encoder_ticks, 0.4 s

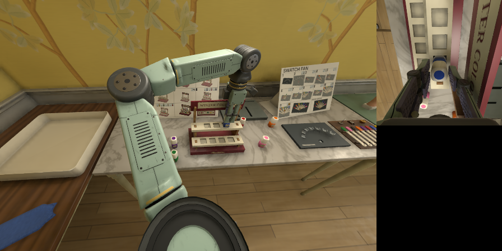R joints -37 112 82 100 66 94 17, 688 -139 163, -1 0 -100, 99 14 -1, 34. Torso joints 616. Base. Camera 236 7 547, 70 6 -72, 9 -100 0
1623,3321,2982,3189,2801,3113,2242,34,616,0,0,2048

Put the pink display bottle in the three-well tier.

1625,3333,2968,3176,2788,3127,2245,34,616,0,0,2048
